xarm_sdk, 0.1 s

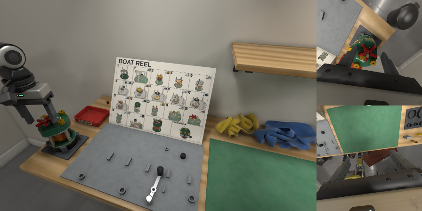R 370 -330 362, 0 0 -100, 0 -100 0, 110. L 414 478 149, 0 0 -100, -29 96 0, 67. Base. Head 13 36. Camera 125 20 481, 79 18 -58, 23 -97 0
right.set_servo_cartesian([369.8, -330.1, 362.5, -180.0, 0.0, 0.0])
right.set_gripper_position(850)
left.set_servo_cartesian([414.4, 478.4, 149.3, -179.9, -0.1, -163.3])
left.set_gripper_position(517)
base.move(0.0, 0.0, 0.0)
head.move(13.1, 35.6)

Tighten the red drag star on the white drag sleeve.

right.set_servo_cartesian([369.9, -330.1, 362.7, -180.0, 0.0, 0.0])
left.set_servo_cartesian([412.3, 477.4, 149.3, -179.9, -0.1, -136.0])
base.move(-0.1, 0.0, 0.0)
